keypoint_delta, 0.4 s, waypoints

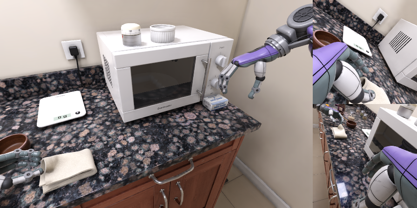R 241 238 415, -15 96 -23, -96 -9 25, 59, tips 15 9 124, 21 84 125, 4 84 126, -13 84 122. L -294 342 244, 77 33 54, 58 0 -82, 38, tips 15 -20 124, 21 -74 125, 4 -73 125, -13 -74 122. Camera 410, 0 56 83, 100 0 0

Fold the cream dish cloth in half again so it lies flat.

R500500500505501499496500501t500501500i500499500m500500500r500500500 L472459485475560485466555494t500504500i500496500m500497500r500497500
